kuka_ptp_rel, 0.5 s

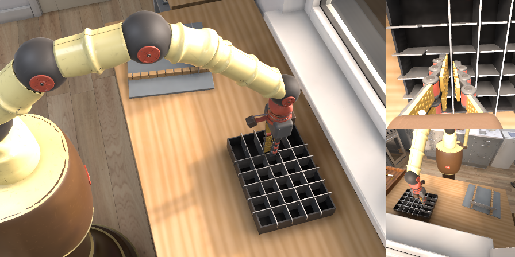R joints 11 51 20 62 0 48 -5, 753 -143 74, -1 0 -100, -12 -99 0, 8. Torso joints 355. Base. Camera 274 -799 1284, 19 55 -81, 93 -37 -3

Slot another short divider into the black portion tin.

PTP_REL {A1 -0.87, A2 -1.02, A3 0.23, A4 0.75, A5 0.20, A6 -0.39, A7 0.75}
GRIP(15.9)
